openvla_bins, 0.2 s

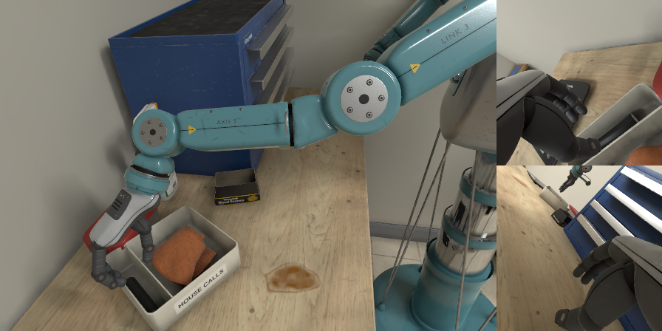R 315 -196 1014, -24 89 38, -81 2 -58, 51, tips 15 14 124, 21 79 125, 4 79 125. L -189 162 526, 11 86 50, 69 -43 58, 37, tips 15 -21 125, 21 -73 125, 4 -73 125. Base. Camera 512, -9 -81 -57

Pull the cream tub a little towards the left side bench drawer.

128 128 128 128 128 128 134 128 128 128 128 128 128 128 128 128 128 126 126 128 128 128 99 128 128 128 128 128 128 128 128 128 128 128 128
